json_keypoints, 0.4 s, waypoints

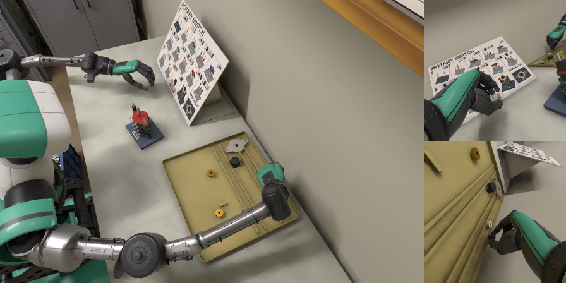R 796 -339 45, 57 -5 -82, 8 100 0, 2, tips 15 35 124, 16 59 126, 7 44 67, -10 41 59, -21 40 54. L 569 224 78, 50 -43 -75, -75 22 -63, 20, tips 15 -30 124, 21 -64 125, 4 -65 125, -12 -65 122, -27 -67 109. Base. Camera 432 -577 806, 27 51 -82, 89 -45 2
{"right": {"points": [726.7, -334.0, 143.4, 794.7, -350.3, 45.3, 796.4, -328.7, 45.3], "thumb": [15.3, 34.7, 124.2], "index": [15.9, 59.0, 125.8], "middle": [6.7, 43.7, 67.0], "ring": [-9.8, 40.6, 59.3], "little": [-21.0, 39.8, 53.7]}, "left": {"points": [509.1, 275.6, 167.9, 554.6, 228.2, 65.6, 584.3, 219.5, 90.5], "thumb": [14.8, -29.5, 124.3], "index": [21.0, -63.9, 125.2], "middle": [4.1, -64.6, 124.9], "ring": [-12.4, -65.0, 121.7], "little": [-27.4, -67.1, 109.3]}, "base": [0.0, 0.0, 0.000]}

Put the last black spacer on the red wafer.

{"right": {"points": [692.6, -281.7, 191.1, 758.8, -303.5, 92.9, 762.2, -283.5, 92.8], "thumb": [16.0, 40.6, 122.6], "index": [16.8, 52.8, 123.9], "middle": [6.7, 43.6, 66.6], "ring": [-9.9, 41.2, 58.6], "little": [-20.7, 40.8, 53.5]}, "left": {"points": [508.9, 275.6, 167.9, 554.3, 228.2, 65.5, 584.2, 219.5, 90.6], "thumb": [14.8, -29.3, 124.3], "index": [21.0, -64.0, 125.3], "middle": [4.1, -64.1, 124.9], "ring": [-12.5, -65.2, 121.7]}, "base": [0.1, 0.0, 0.000]}
